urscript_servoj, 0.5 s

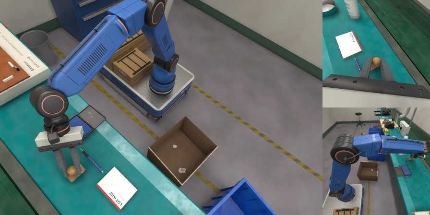R joints 82 25 78 32 54 -60, 509 -928 54, 48 -34 -81, -59 -81 -1, 30. Camera 768 -865 750, -25 45 -86, 75 65 12
servoj([1.4328, 0.4398, 1.3683, 0.5631, 0.9456, -1.0507])
rq_move(195)

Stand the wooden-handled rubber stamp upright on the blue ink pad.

servoj([1.4264, 0.4249, 1.3623, 0.5355, 0.9327, -0.9893])
rq_move(215)
